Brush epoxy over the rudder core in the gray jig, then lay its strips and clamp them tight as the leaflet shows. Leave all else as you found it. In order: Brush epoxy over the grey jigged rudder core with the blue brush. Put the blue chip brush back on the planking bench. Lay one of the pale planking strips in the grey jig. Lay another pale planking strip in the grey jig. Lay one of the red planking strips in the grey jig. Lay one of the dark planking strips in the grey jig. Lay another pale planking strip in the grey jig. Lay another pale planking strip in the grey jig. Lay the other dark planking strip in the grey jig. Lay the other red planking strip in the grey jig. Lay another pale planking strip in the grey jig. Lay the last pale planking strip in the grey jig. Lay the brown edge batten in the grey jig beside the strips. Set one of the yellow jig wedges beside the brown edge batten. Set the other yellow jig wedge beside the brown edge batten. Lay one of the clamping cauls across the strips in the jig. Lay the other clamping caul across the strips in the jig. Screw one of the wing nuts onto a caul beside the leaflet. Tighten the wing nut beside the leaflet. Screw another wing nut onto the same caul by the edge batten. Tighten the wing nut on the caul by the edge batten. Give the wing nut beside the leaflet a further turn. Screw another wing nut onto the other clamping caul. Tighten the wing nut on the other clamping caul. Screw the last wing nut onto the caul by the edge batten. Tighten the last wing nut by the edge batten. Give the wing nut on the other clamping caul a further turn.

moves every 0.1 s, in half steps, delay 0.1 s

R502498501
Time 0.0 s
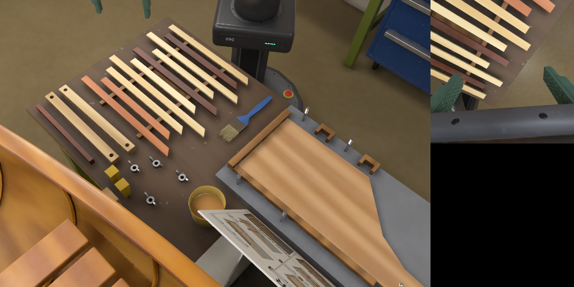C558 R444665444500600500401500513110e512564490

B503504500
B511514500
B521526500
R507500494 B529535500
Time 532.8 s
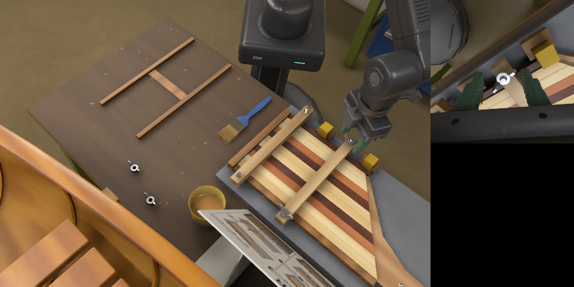C558 R581696374500600500548500412050e574571438

R499498502498390501500
R501498502500390500500
R499498502500390500500
R498500501499396498460
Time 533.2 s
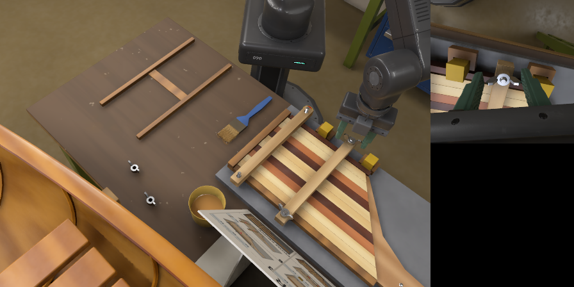C558 R581696374500600500597500477050e574571438

R499498502499434498460
R499498502500476500460
R499498502500496500460
R501500502500500500477
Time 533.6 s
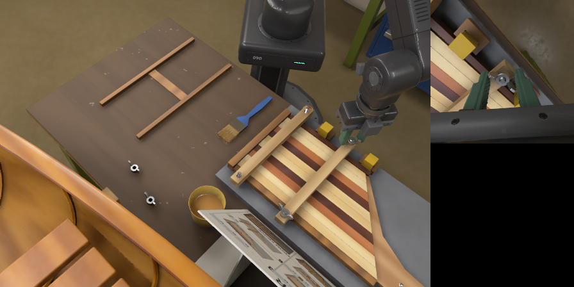C558 R581696374500600500599500517018e574571438

hold
hold
hold
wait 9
R499500502500546500504
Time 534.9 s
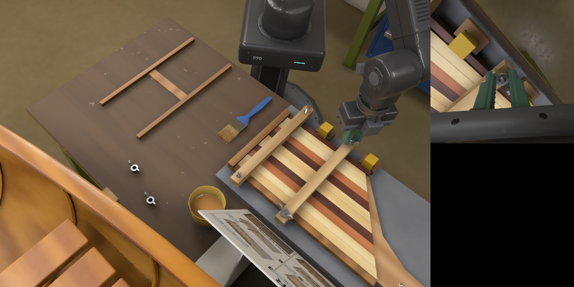C558 R581696374500600500599500517017e574571438

R499500502500594500500
R498500501500610500500
R498498501500610500500
R496498501500610500500
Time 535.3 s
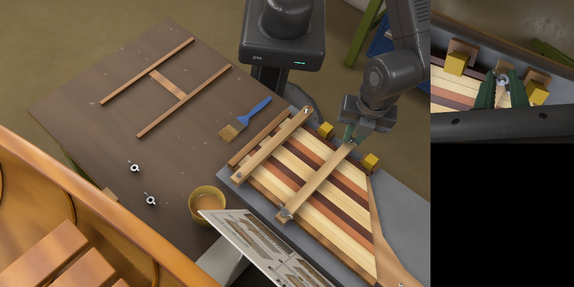C558 R582696374500600500588500453017e574571438

R497498503501610502500
R497498503501612502500
R495498504501612502500
R495498504500610500500
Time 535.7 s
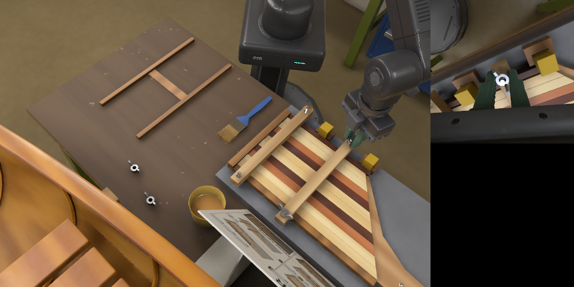C558 R582696374500600500524500403017e574571438

R495498505500610500500
R495498505502610501500
R495498505502612501500
R496498507502612501500
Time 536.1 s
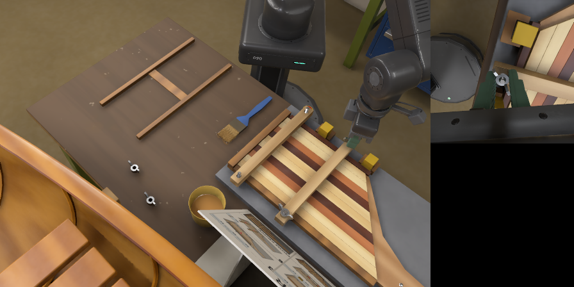C558 R582696373500600500445500417017e574571438

R496498507502610499500
R496498507502610499500
R496498509502612501500
R496498509502612501500
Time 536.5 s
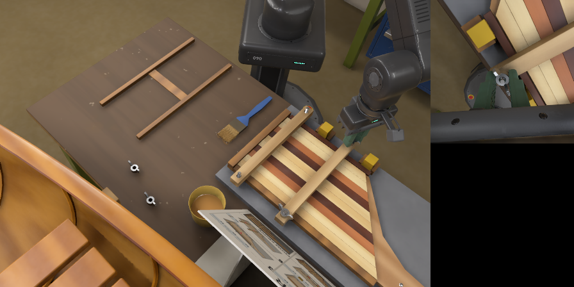C558 R581696373500600499401500486017e574571438

R498498509502610499500
R498498509502610499500
R498498509502610499500
R500498508502610499500
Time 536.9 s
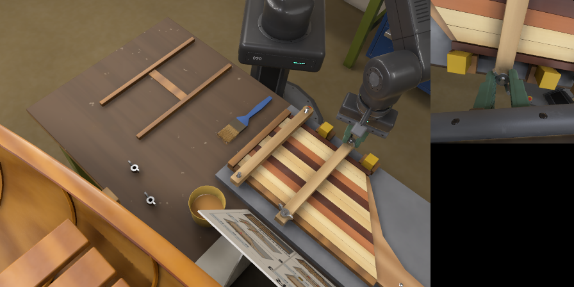C558 R581696373500600499423500564017e574571438

R500498508502612499500
R500498508502612499500
R502498506501610498500
R502498506499610498500
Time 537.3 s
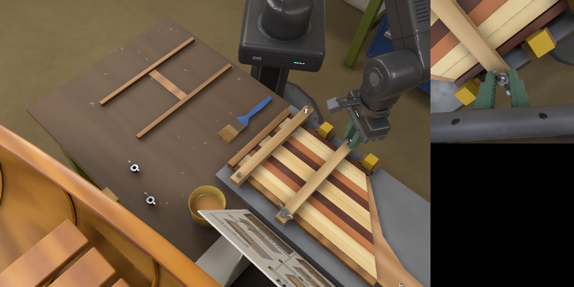C558 R581696374499600500496500600017e574571438

R502498506500610500500
R501498504502610499500
R501498504500604500533
R501498504500564500500
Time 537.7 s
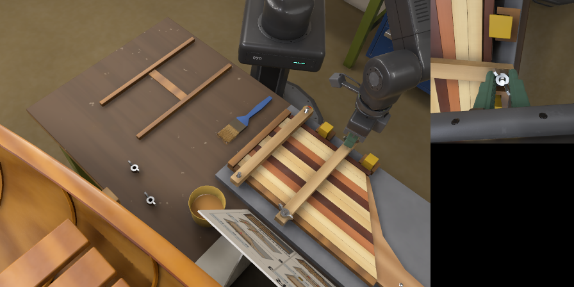C558 R581696374500600500571500570017e574571438

hold
hold
hold
hold
